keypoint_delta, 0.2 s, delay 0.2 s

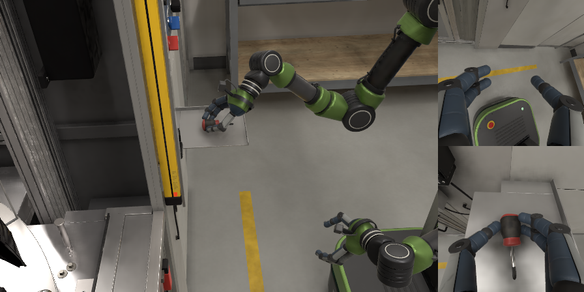R -52 756 1054, -76 65 3, -8 -14 99, 28, tips 0 -25 145, 12 20 146, -12 21 146. L 254 933 756, -54 68 50, 27 -42 87, 65, tips 0 42 146, 12 -41 146, -12 -40 146. Camera 1645, -2 63 78, 100 3 0

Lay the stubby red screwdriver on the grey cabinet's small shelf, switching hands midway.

R500500500502506466496496534t500482501i500520500m500519500 L500500500501498504499502496t500500500i500499500m500500500
